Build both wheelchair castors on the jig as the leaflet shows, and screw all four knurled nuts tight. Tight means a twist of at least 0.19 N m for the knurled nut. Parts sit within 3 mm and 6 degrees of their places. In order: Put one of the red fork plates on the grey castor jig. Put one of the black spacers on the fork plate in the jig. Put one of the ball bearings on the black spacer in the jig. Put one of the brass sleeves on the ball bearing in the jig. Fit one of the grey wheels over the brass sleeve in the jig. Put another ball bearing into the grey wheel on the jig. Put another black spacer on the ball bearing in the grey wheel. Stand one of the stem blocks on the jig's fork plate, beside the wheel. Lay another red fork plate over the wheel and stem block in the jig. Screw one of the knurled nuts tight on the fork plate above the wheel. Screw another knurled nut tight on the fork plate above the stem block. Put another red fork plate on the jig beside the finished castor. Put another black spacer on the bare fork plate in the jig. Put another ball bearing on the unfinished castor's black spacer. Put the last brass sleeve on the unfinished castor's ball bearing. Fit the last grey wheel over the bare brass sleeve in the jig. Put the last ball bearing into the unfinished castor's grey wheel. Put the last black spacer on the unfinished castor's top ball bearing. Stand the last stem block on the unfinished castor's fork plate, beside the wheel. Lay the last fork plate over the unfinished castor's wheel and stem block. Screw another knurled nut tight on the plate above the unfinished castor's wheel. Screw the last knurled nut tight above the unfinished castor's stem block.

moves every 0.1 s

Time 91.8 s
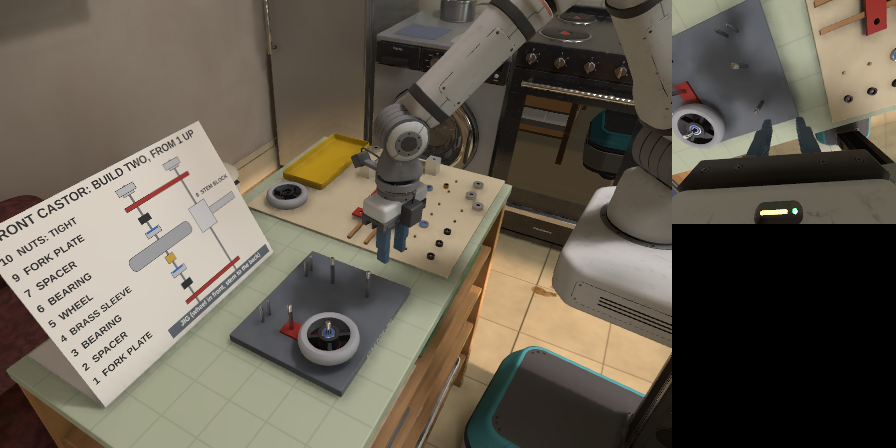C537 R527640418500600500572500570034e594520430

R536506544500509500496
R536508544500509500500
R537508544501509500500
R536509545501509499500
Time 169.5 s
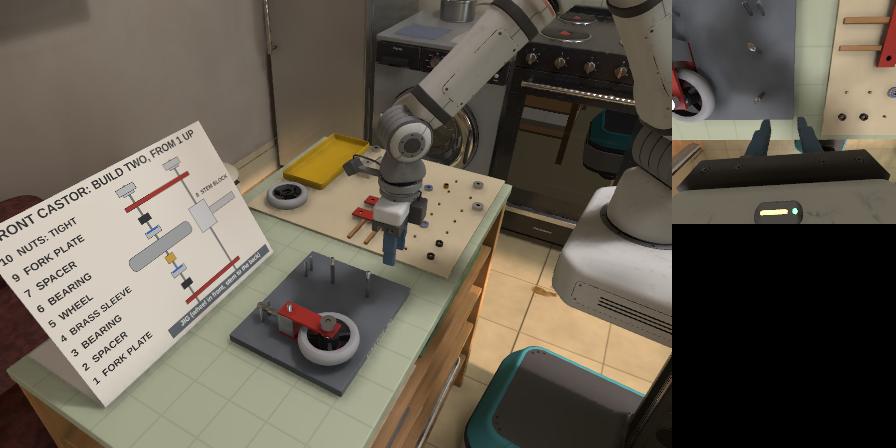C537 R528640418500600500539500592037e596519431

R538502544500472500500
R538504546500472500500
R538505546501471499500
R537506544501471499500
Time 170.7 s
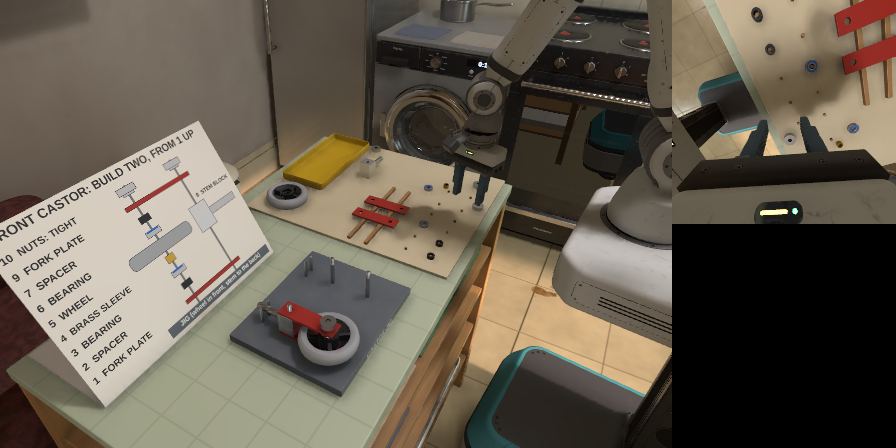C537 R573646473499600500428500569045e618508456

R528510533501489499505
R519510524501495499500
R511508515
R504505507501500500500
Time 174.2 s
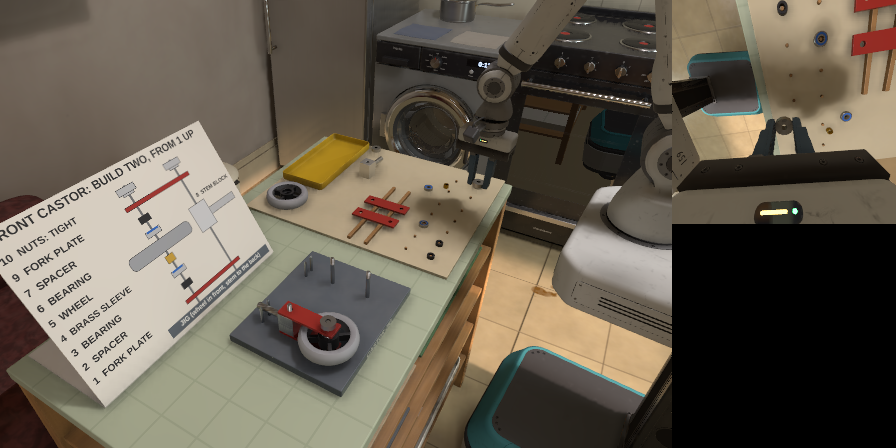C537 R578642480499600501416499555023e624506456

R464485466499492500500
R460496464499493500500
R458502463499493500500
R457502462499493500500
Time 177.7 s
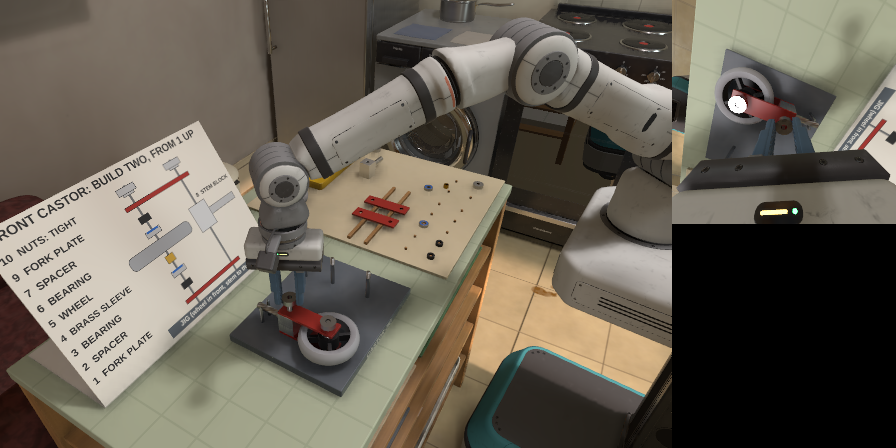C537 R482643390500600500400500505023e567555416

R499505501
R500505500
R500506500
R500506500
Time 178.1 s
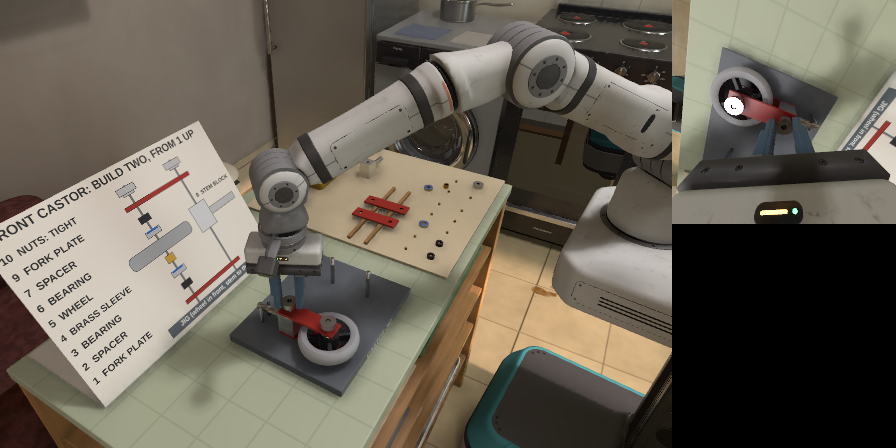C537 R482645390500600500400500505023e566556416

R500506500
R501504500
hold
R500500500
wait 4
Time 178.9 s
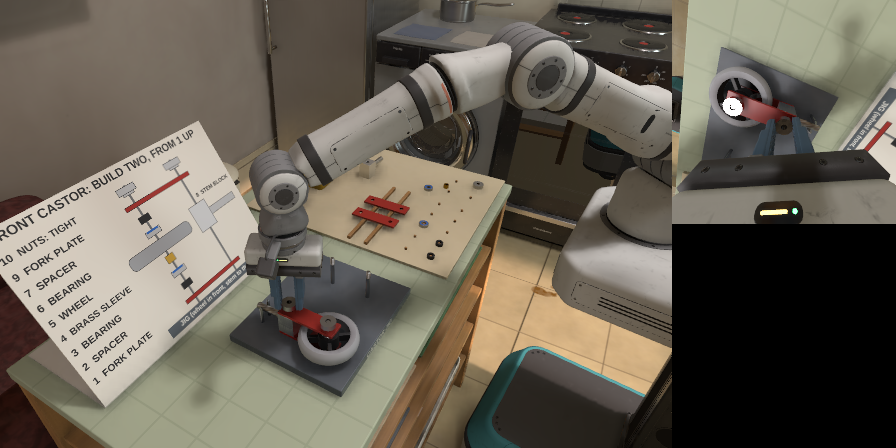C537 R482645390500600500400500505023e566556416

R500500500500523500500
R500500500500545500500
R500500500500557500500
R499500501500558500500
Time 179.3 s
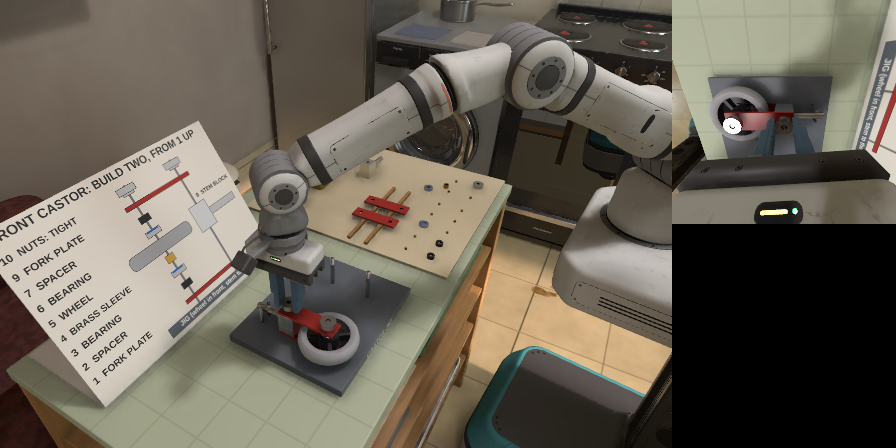C537 R482645390500600501415500553023e566556416

R499500501500558500500
R500500501500558500500
R500500501500558501500
R500500501500559500500
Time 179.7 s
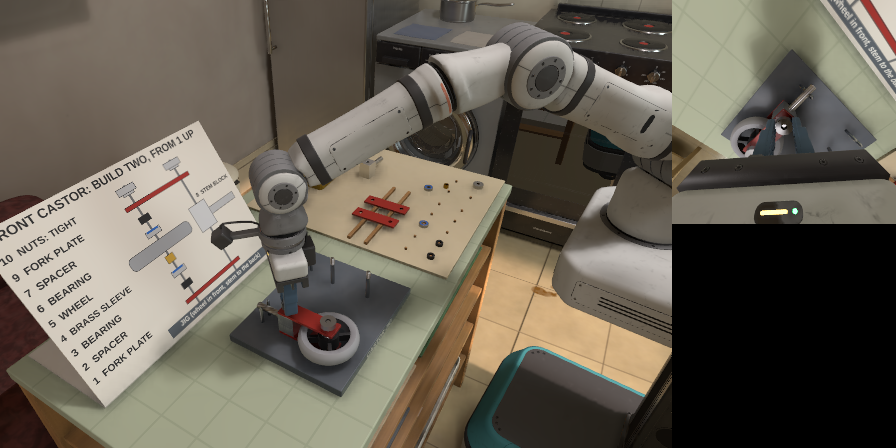C537 R482645390500600500480500598023e566556416

R500500501500559500500
R500500501500558500500
R500500501500558500500
R500500501500558500500
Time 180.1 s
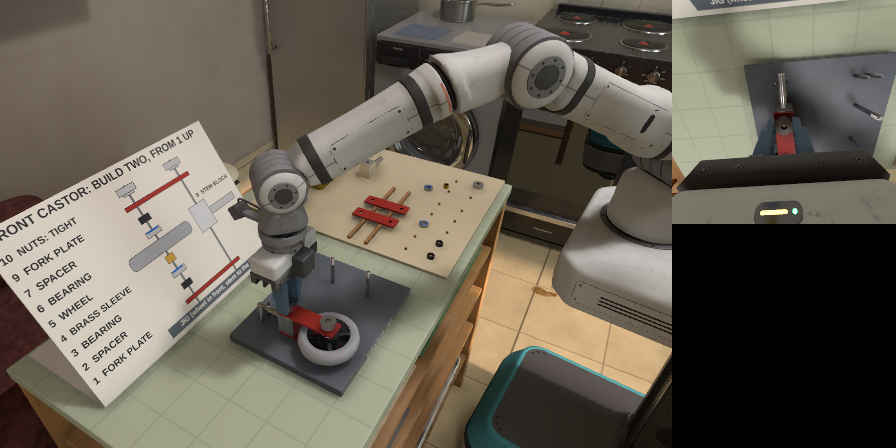C537 R482645390500600500559500581023e566556416

R501500500500558500500
R501500500500558500500
R501500500500558500500
R502500501500558500500
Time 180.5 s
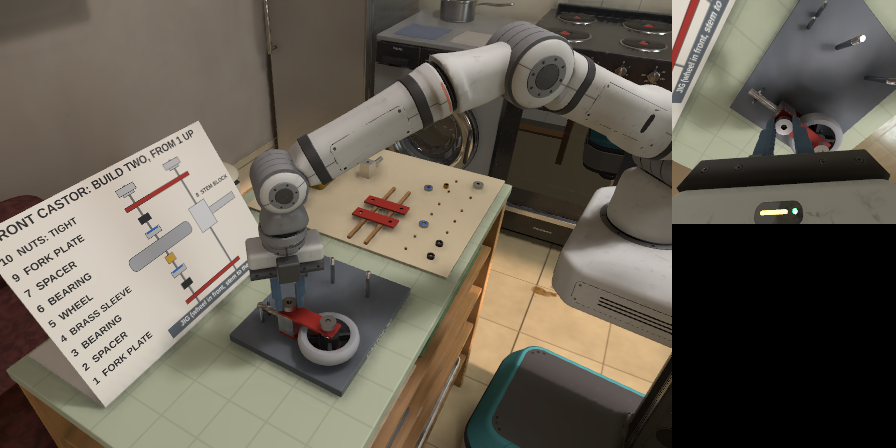C537 R482645390500600500599500513023e566556416

R501500501500559500500
R501500500500559500500
R501500500500558500500
R501501500500554500500
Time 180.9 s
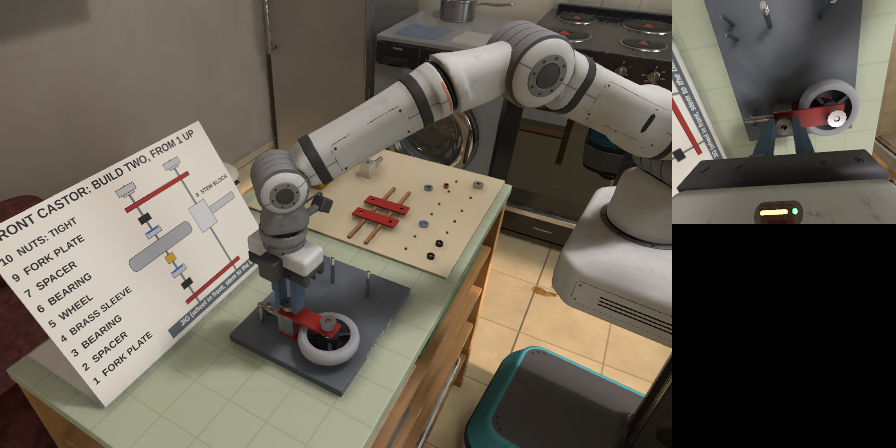C537 R482646390500600499577500436023e566556416

R501501500500535500500
R501501500500515500500
hold
hold
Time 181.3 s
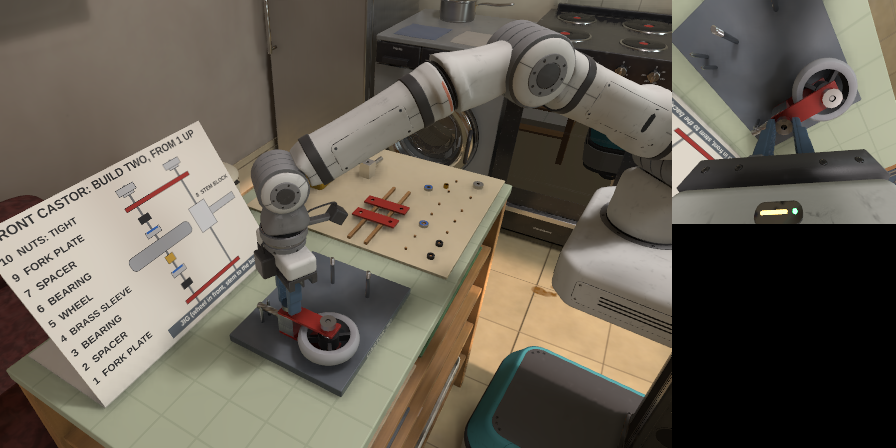C537 R482646390500600499553500415023e566555416

R500500500500500500500
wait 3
R500500500500497500515
R500500500501492500511
R499500500501472500500
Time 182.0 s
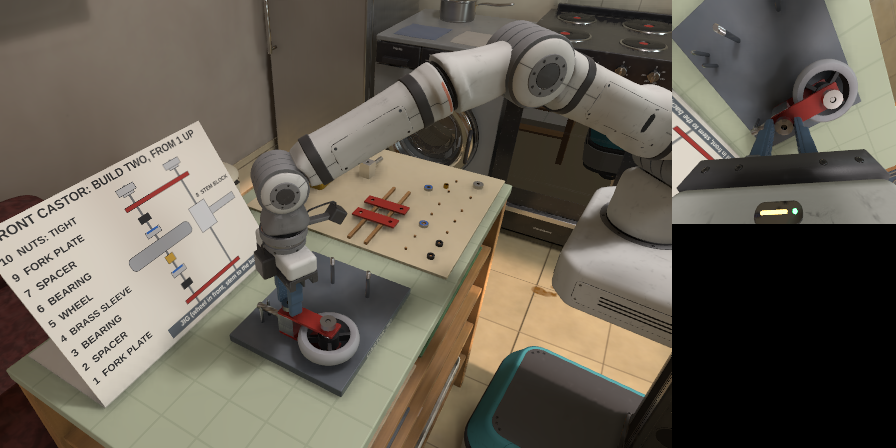C537 R482646390500600500556500417033e566556416

R499500500500452500500
R500500500500440500500
R500500501500438500500
R500499500500438500500
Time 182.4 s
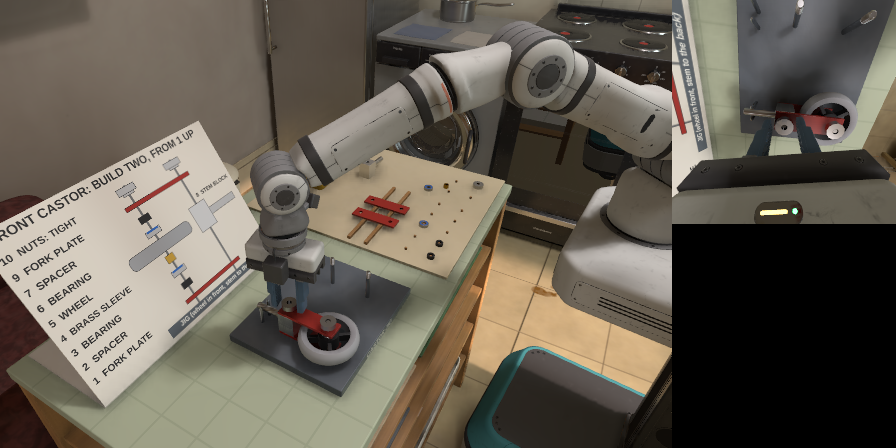C537 R482646390500600500598500478034e566556416

R500499500500438499500
R500499500500438499500
R500500500500438500500
R500500500500438500500
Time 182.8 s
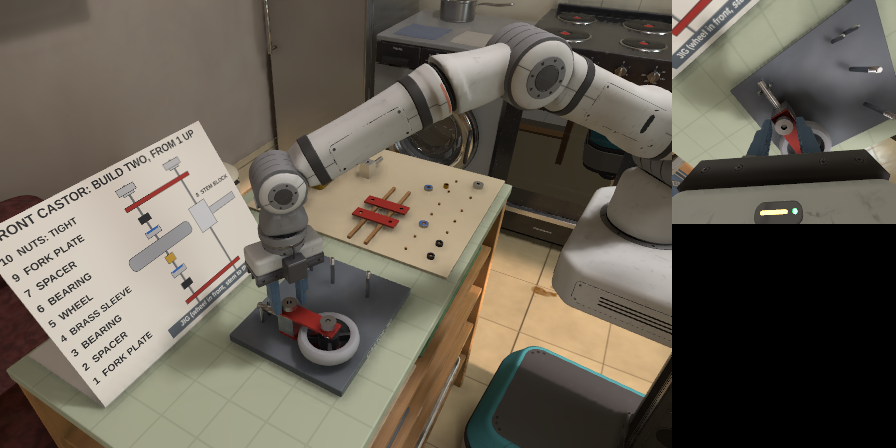C537 R482646391500600500579499561034e566556416

R500500500500438500500
R500500500500438500500
R501500500500438500500
R501499500500438500500
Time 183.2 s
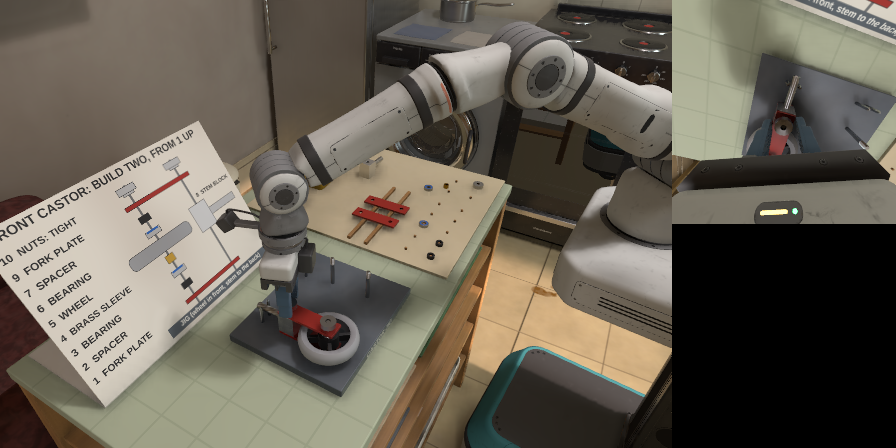C537 R482646391500600500504500600034e566556416

R501500500500438500500
R500500500500438500500
R500500499500438500500
R500499499501438500500
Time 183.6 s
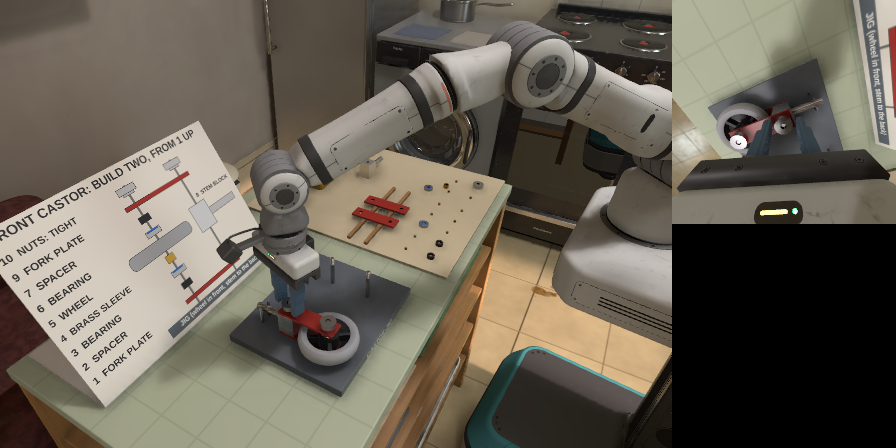C537 R482646391500600500426500567034e566556416

R500500500501437500500
R500499500500437500500
R500500500500438500500
R500499500500438500500
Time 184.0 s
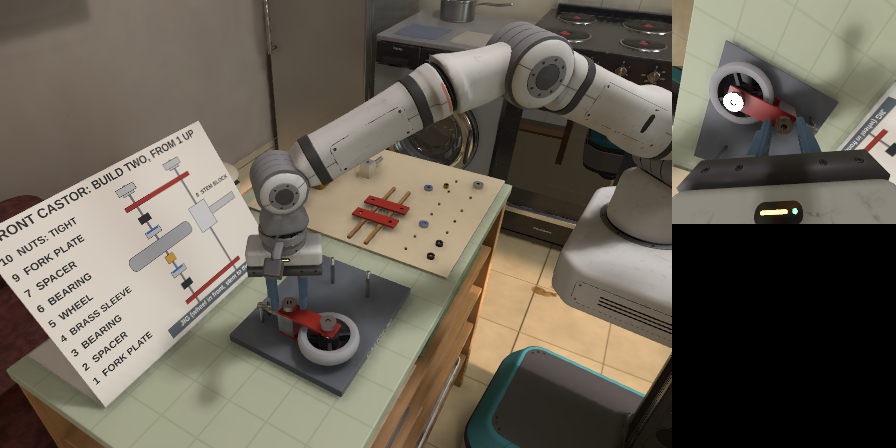C537 R482646391499600500401499486034e566556416

R501500500500438500500
R500500500500438500500
R500500500500438500500
R500500500500438500500
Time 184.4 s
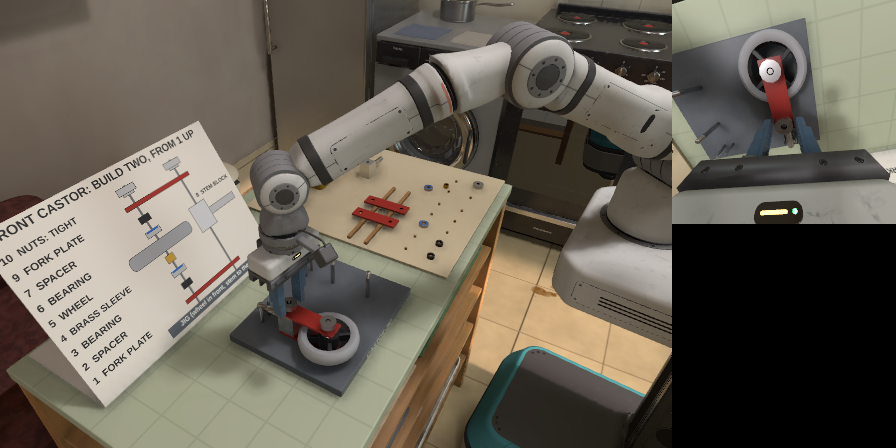C537 R482646390500600500447500415034e566556416

R501500500500442500479
R500500500500460500500
R500500499500485500500
R500500499500519500500
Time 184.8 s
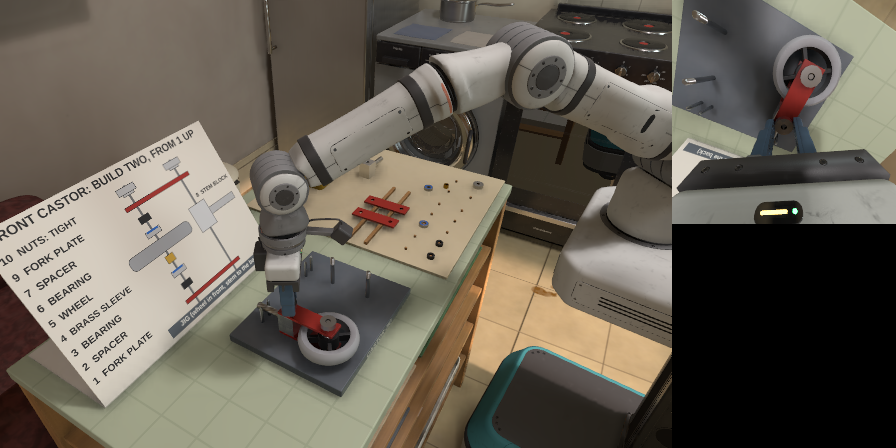C537 R482646390500600500501500400025e566556416

R500500499500546500500
R500500499500560500500
R500500499500563500500
R500500499500564500500
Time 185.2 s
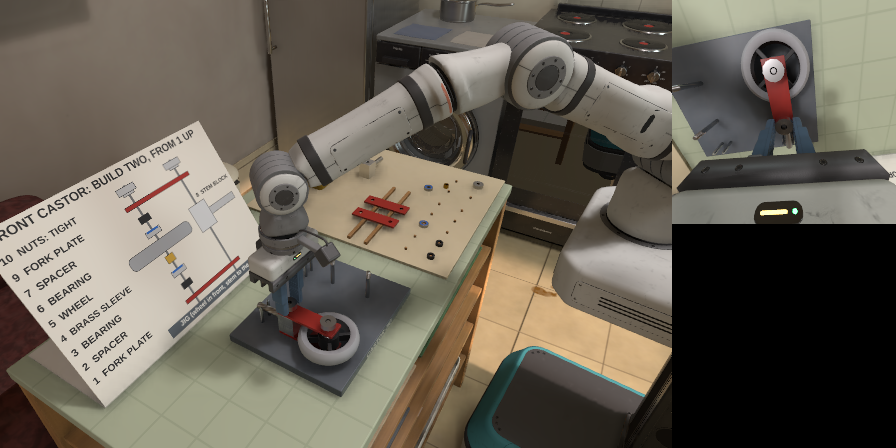C537 R482646390500600500434500425024e566556416

R500500500500564500500
R500500500500564500500
R500500500500563500500
R500500500500563500500
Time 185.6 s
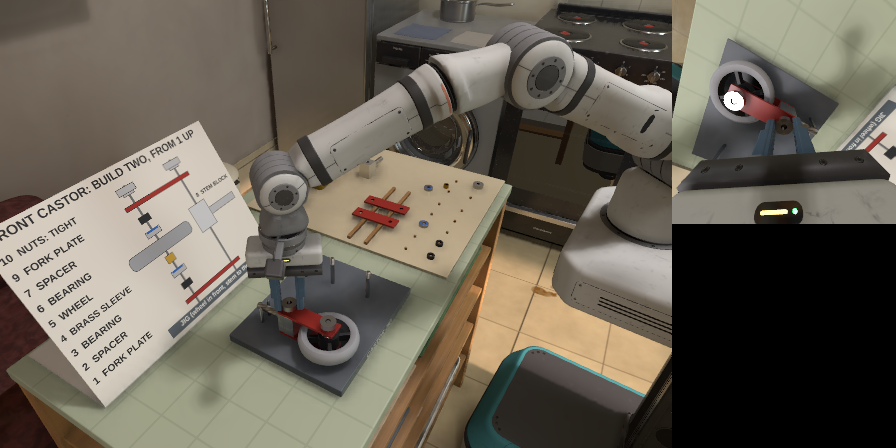C537 R482646390500600500400500505024e566556416

R500500500500563500500
R500500501500563500500
R500500501500563500500
R500500501500563500500
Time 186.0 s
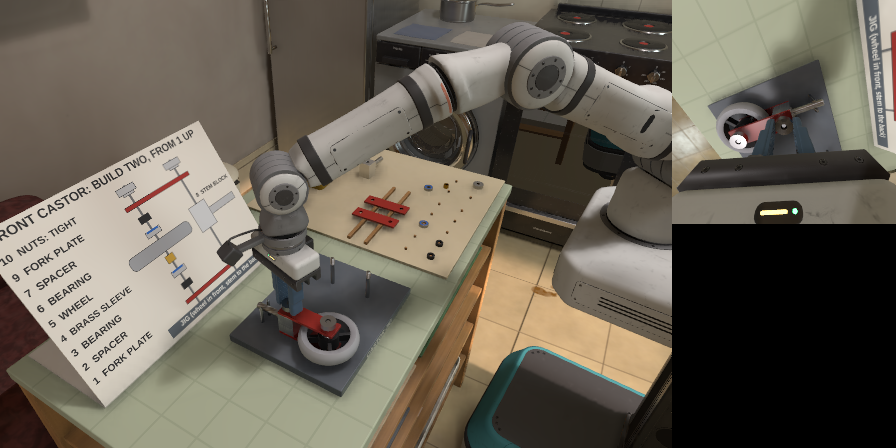C537 R482646391500600500440500580024e566556416

R500500500500563500500
R500500500501563500500
R501500500500563500500
R500500500500563500500
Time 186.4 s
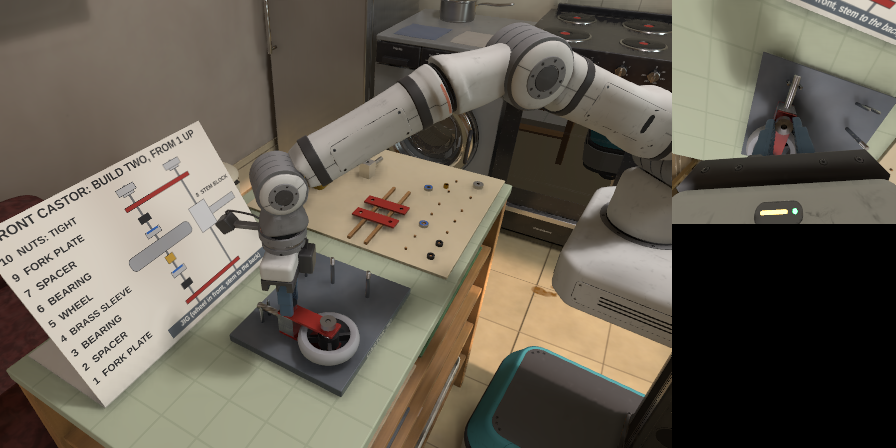C537 R482646390500600500525500597024e566556416

R500500500500563500500
R500500500500563500500
R500499500500563500500
R500499500500563500500
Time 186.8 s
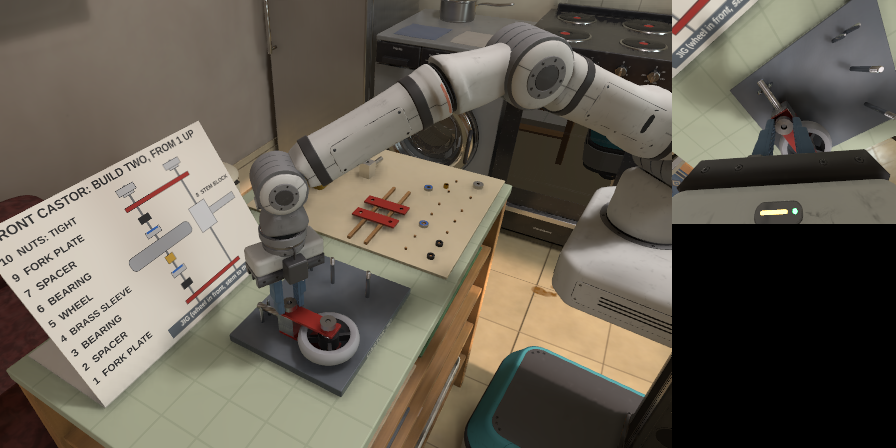C537 R482646390500600500591500542024e566556416

R500499500500563500500
R500499500500562500500
R500499500500562500500
R500499500500563500500
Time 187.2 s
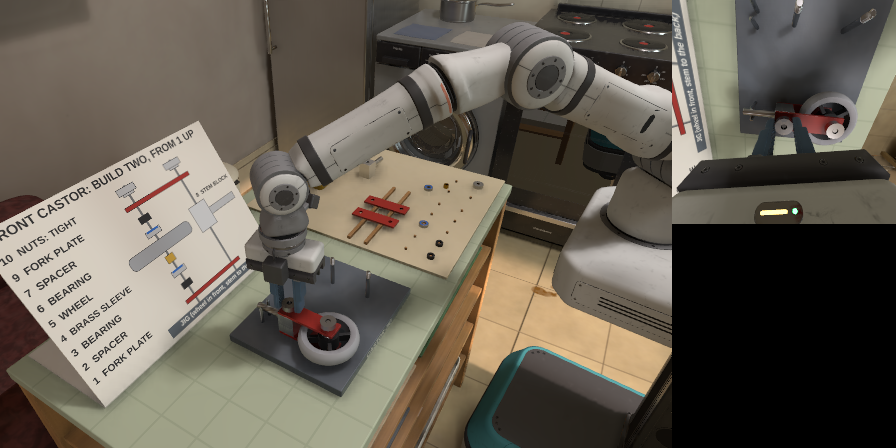C537 R482646390500600500590500457024e566556416

R500499500500559500500
R500499500500539500500
hold
hold
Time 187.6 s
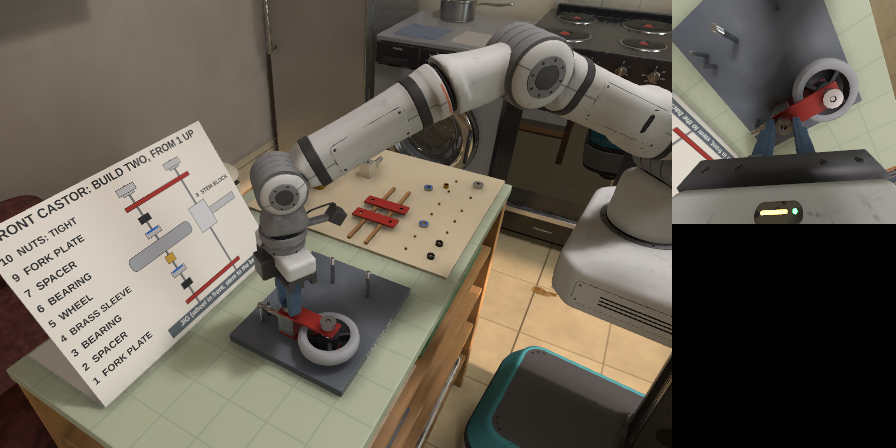C537 R482646390500600500553500415024e566556416

R500499500500500500500
hold
R500499500500500500515
R500499500500498500510
R500499500500493500500
R500500500500473500500
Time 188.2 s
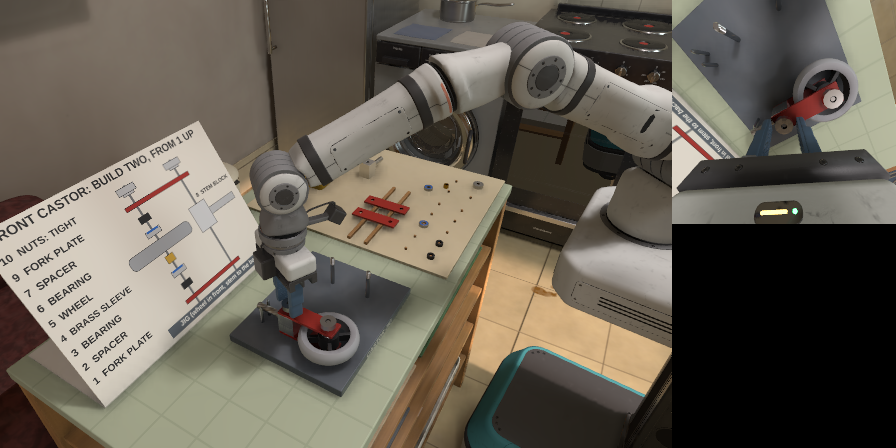C537 R482646390500600500557500418034e566556416

R500500500500452500500
R501500500500440500500
R501500500500438500500
R500500500500438500500
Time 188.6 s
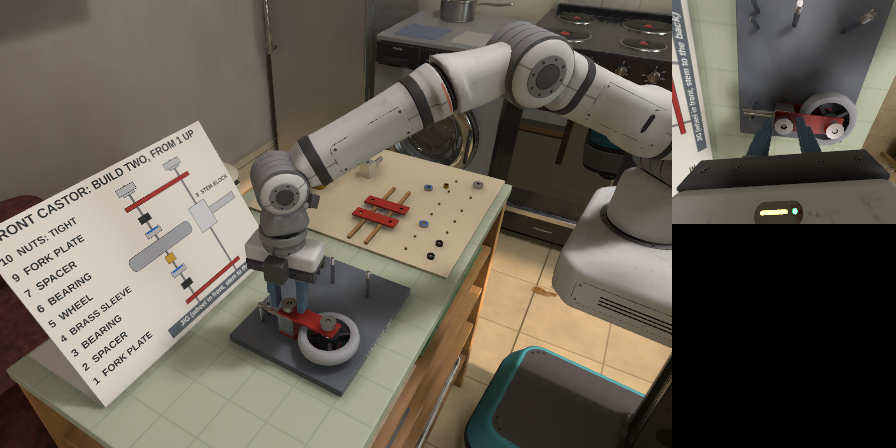C537 R482646390500600500598500478034e566556416

R500500500500438500500
R500500500500438500500
R501500500500438500500
R501500500500438500500
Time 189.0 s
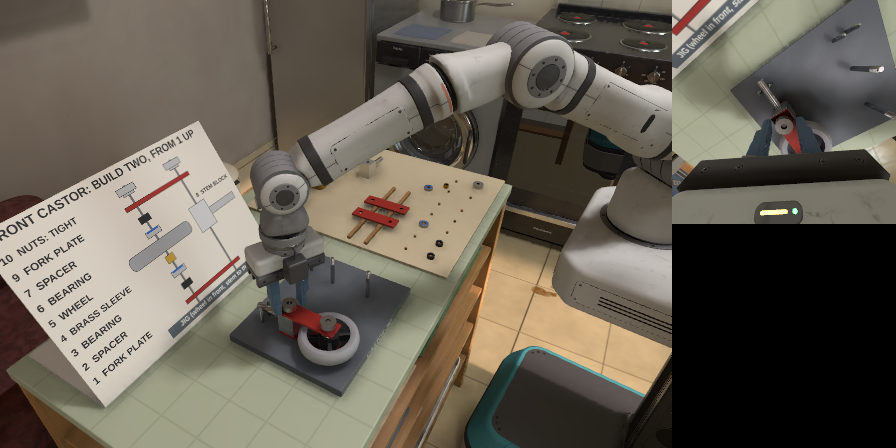C537 R482646390500600500579500561034e566556416

R500500500501438500500
R500500500501438500500
R500500499500438499500
R500500500500438499500
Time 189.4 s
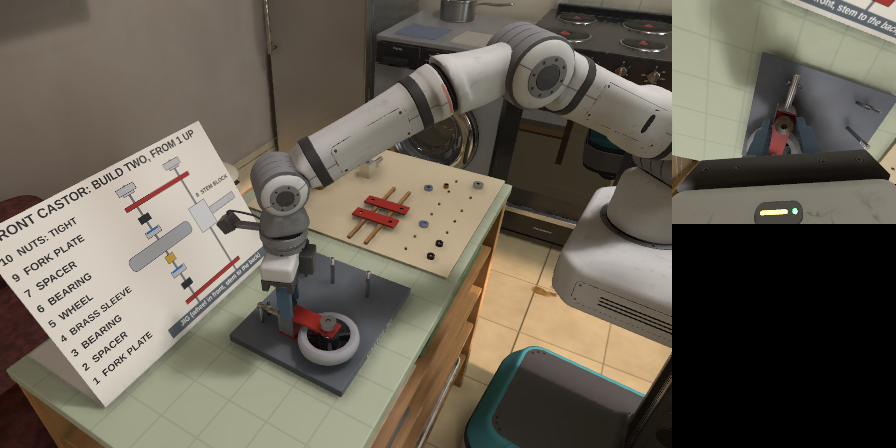C537 R482646390500600501504499600034e566556416

R499500501500438500500
R499500500500438500500
R500500500500438500500
R501500500500438500500
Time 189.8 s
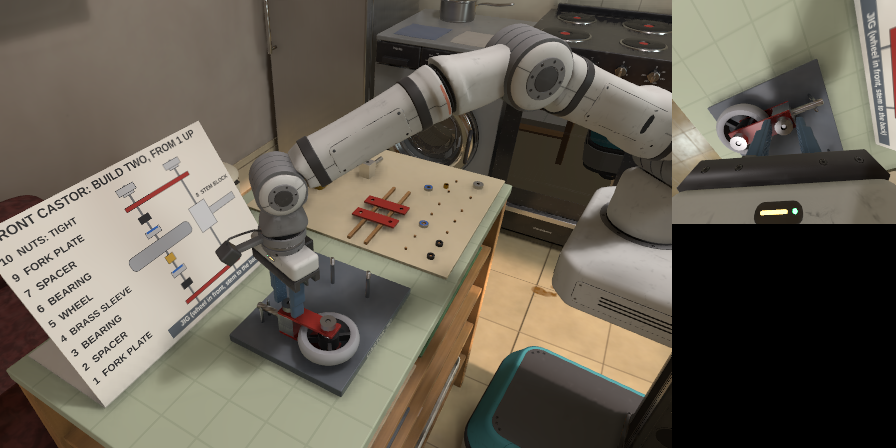C537 R482646390500600501426500567034e566556416

R501500501500438500500
R501499500500438500500
R500500500500438500500
R500500500500438500500
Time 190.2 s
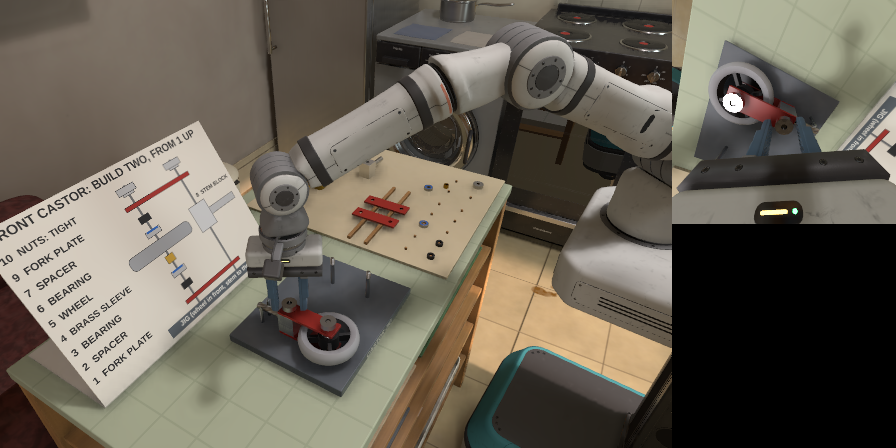C537 R482646391500600500401500486034e566556416

R500500500500438500500
R500499500500438500500
R500499500500438500500
R500499500500438500500
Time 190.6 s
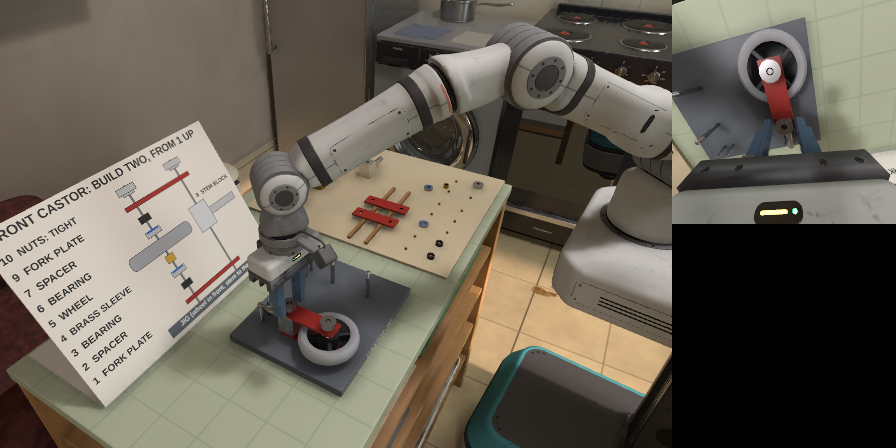C537 R482646390500600500447500415034e566556416

R500500500500442500479
R500500500500460500500
R500500500500485500500
R500500501500519500500
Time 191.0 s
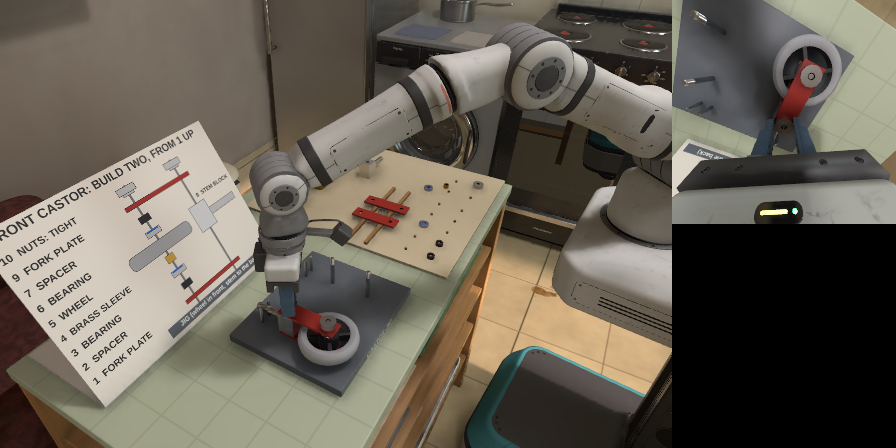C537 R482646390500600500500500400025e566556416

R500501501500546500500
R500501501500560500500
R500501501500563500500
R500501501500563500500
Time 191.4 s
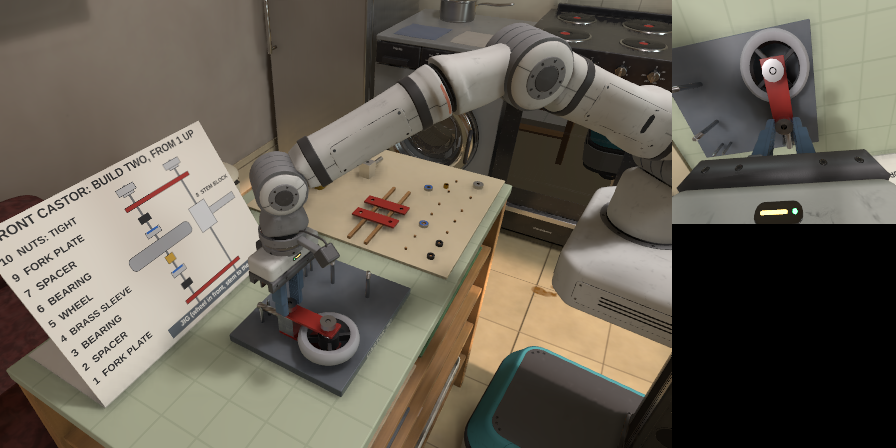C537 R482646390500600500433500425024e566556416

R501501501500563500500
R501501501500563500500
R501501500500563500500
R500501500500563500500
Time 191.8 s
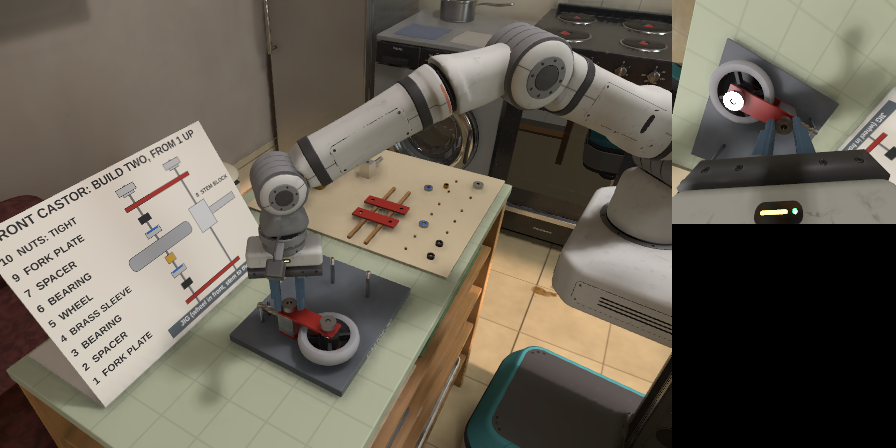C537 R482646391500600500400500505024e566556416

R500501500501563500500
R500501500501563500500
R500500500500563500500
R500500500500563501500
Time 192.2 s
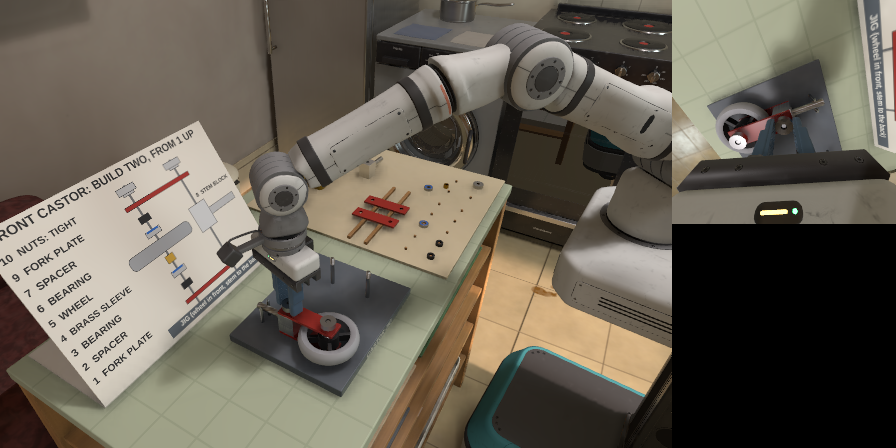C537 R482646391500600500440500580024e566556416

R500501500500563501500
R500500500500563500500
R500500500500563500500
R500500500500563500500
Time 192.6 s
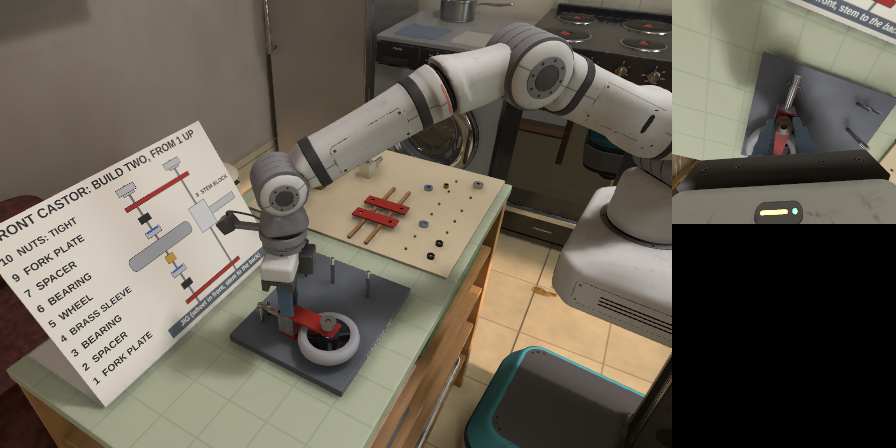C537 R482646390500600500525500597024e566556416

R500500500500563500500
R500500500500563500500
R500501500500563500500
R500501500500563500500
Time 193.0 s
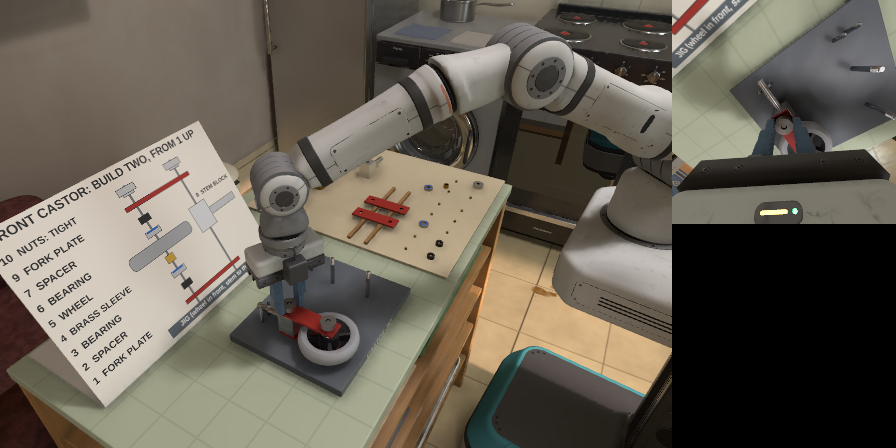C537 R482646390500600500591500542024e566556416

R500501500500563500500
R500501500500563500500
R500500500500563500500
R500500500500563500500
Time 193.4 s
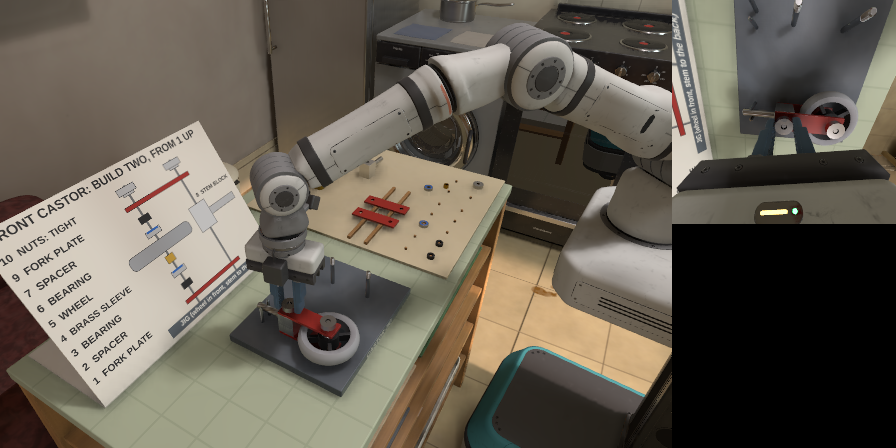C537 R482646390500600500590500456024e566556416

R501500500500559500500
R501500500500538500500
R501500500500516500500
hold
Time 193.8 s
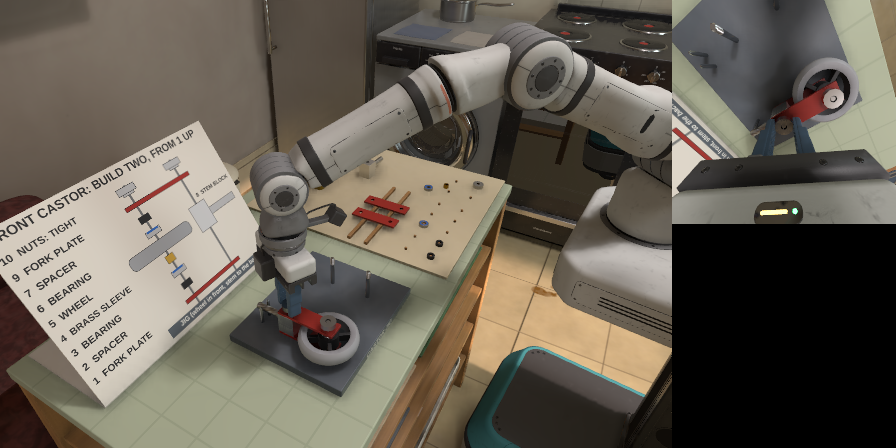C537 R482646390500600500553500415024e566556416

hold
R501500500500497500514
R501500500500492500510
R501500500500472500500
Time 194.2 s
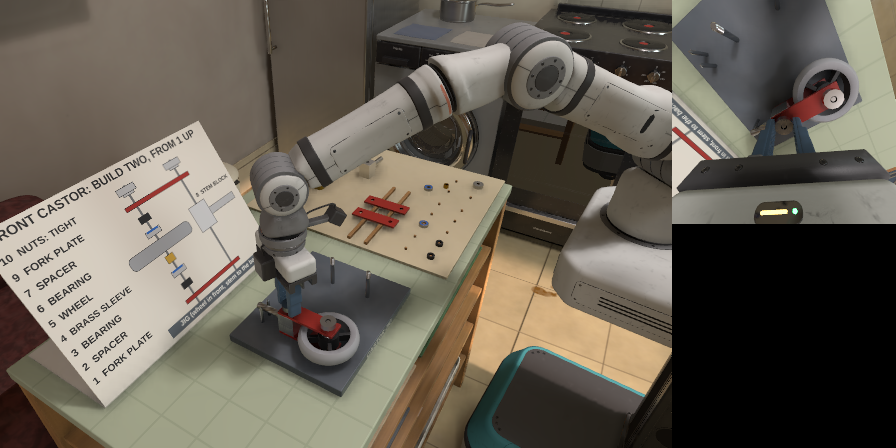C537 R482646390500600500556500417024e566556416

R501500500500452500500
R501500500500440500500
R500500500500437500500
R501500500500436500500
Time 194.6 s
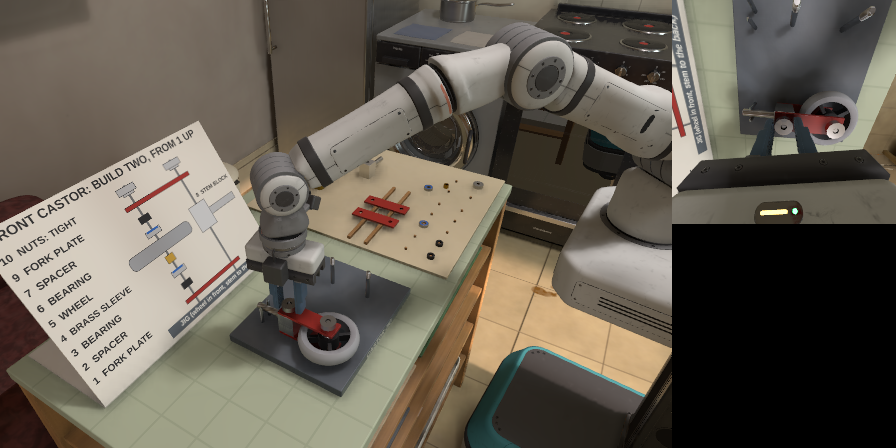C537 R482646390500600500597500477032e566556416

R500500500500436500500
R500499500500437500500
R500499500500438500500
R500500500500438500500
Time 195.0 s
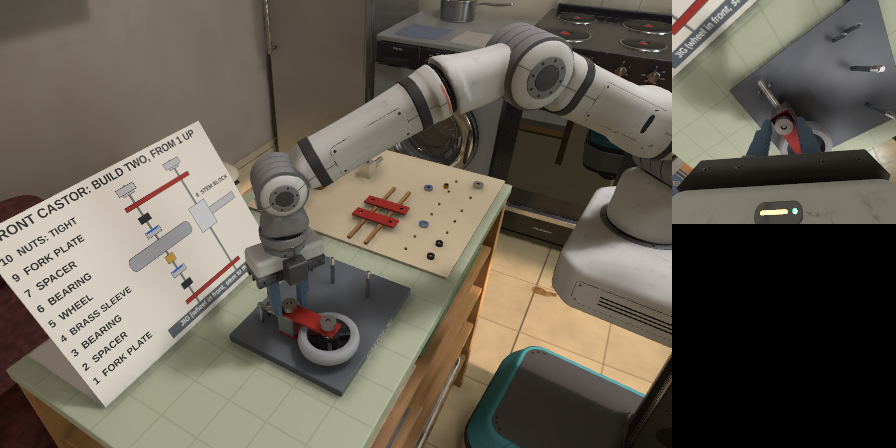C537 R482646390500600500579500561034e566556416

R501500500500438500500
R501500500500438500500
R501499500500438500500
R500500500500438500500
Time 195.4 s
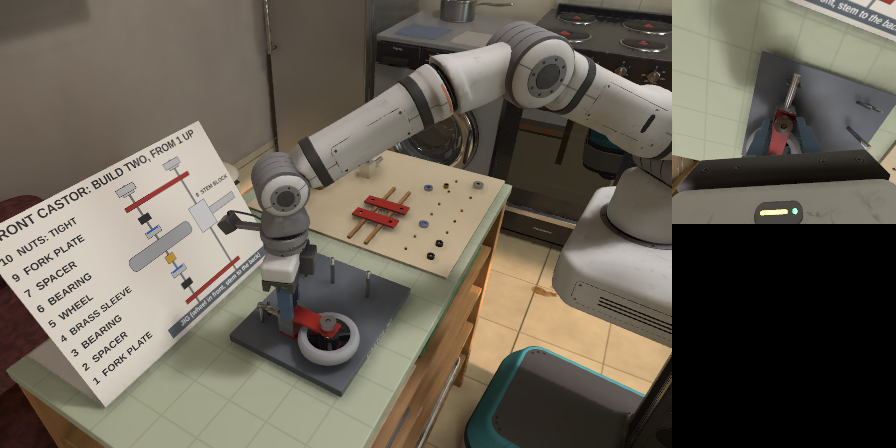C537 R482646390500600500504500600034e566556416

R500500500500438500500
R500500500501438500500
R500499501501438500500
R500499500500437500500
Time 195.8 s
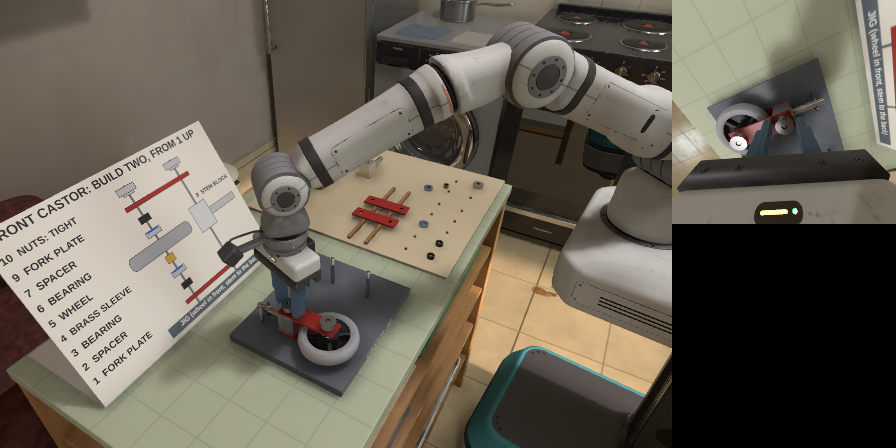C537 R482646391500600501426499567034e566556416

R500500501500437500500
R500500500500438500500
R500500500500438500500
R499499500500438500500
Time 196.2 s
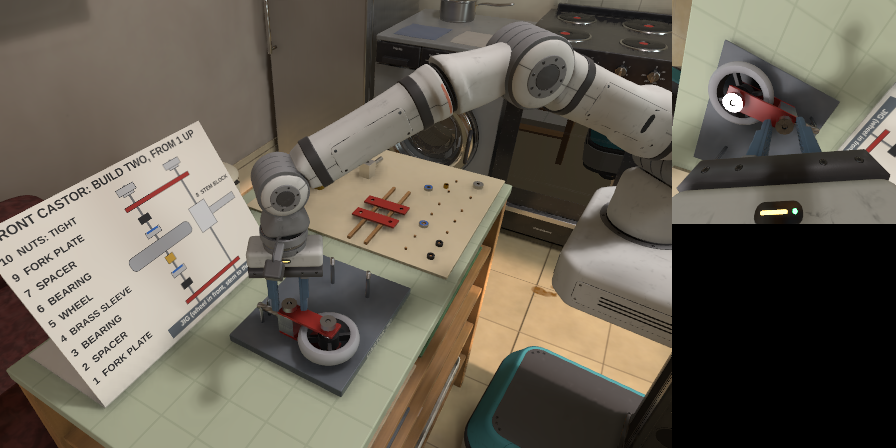C537 R482646391499600500401499486034e566556416

R499499500500438500500
R500499500500438500500
R501500500500438500500
R501500500500438500500
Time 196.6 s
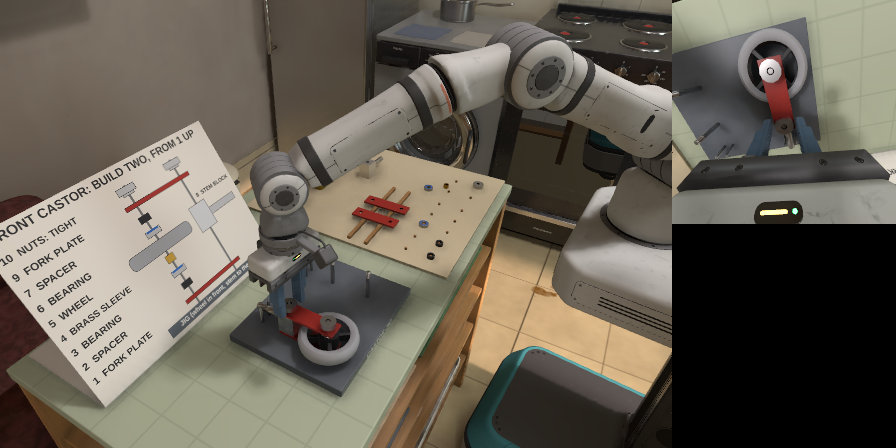C537 R482646391500600500447500415034e566556416

R501500500500441500479
R500500500500460500500
R500500500500485500500
R500500500500519500500
